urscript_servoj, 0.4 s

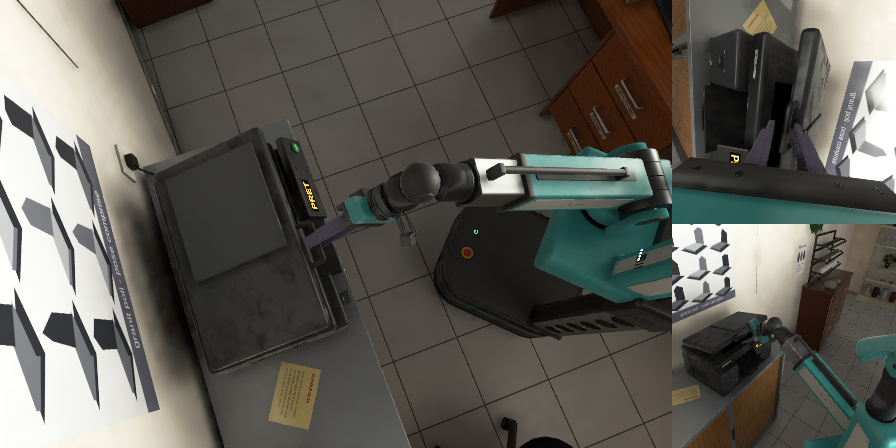R joints -33 114 89 10 -64 -102, 663 450 322, 54 54 -64, 45 45 77, 34. Torso joints 680. Camera 533 646 1371, 10 -23 -97, -91 -42 0
servoj([-0.5760, 1.9825, 0.089, 0.1784, -1.1246, -1.7847])
rq_move(187)
set_torso([0.680])

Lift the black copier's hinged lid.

servoj([-0.5767, 1.9814, 0.089, 0.1773, -1.1232, -1.7839])
rq_move(236)
